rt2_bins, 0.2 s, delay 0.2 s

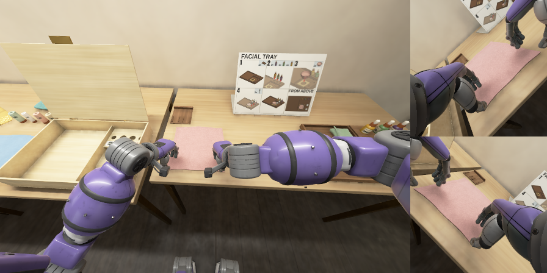R 413 -36 56, 0 0 -100, 97 24 0, 38, tips 15 20 124, 21 74 125, 4 73 125, -13 74 122. L 413 147 54, 0 0 -100, -97 25 0, 38, tips 15 -20 124, 21 -73 125, 4 -74 125, -12 -74 122. Base. Head 3 51. Camera 158 4 520, 63 3 -77, 5 -100 0

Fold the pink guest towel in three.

0 129 126 118 128 128 128 154 128 128 128 128 128 128 128 128 128 128 128 128 129 126 119 128 130 130 153 128 128 128 128 128 128 128 128 128 128 128 128 128 128 128 128 128
